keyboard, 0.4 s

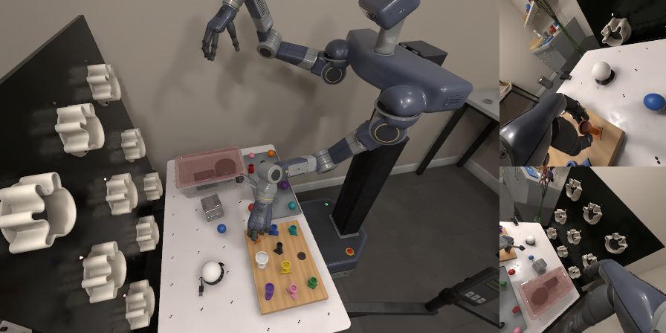R -100 310 897, 0 100 0, -75 0 -66, 96, tips 15 -12 123, 21 106 124, 4 106 125, -13 107 122, -28 104 102. L -3 798 459, -2 100 -2, 31 2 95, 23, tips 15 -27 124, 24 -65 126, 6 -65 125, -10 -43 56, -22 -41 51. Base. Camera 881, -2 70 71, 100 3 0

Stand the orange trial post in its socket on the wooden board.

L> r23 w10 q1 z15 thumb 0 6 0 index 0 -9 0 middle 0 -9 0 ring 0 2 3
